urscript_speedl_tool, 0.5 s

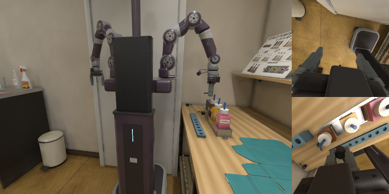R 434 189 889, 1 100 2, -47 2 -88, 27. L -439 163 1213, 0 100 0, 98 0 -19, 94. Base. Camera 394, 0 23 97, 100 1 0

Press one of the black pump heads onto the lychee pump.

speedl(in_tool([0.113, 0.190, -0.045, 0.00, 0.00, -0.07]), a=5) # right
rq_move(227) # right
speedl(in_tool([-0.001, 0.000, 0.000, 0.00, 0.00, 0.00]), a=5) # left
rq_move(0) # left
set_base([0.000, 0.000, 0.000])
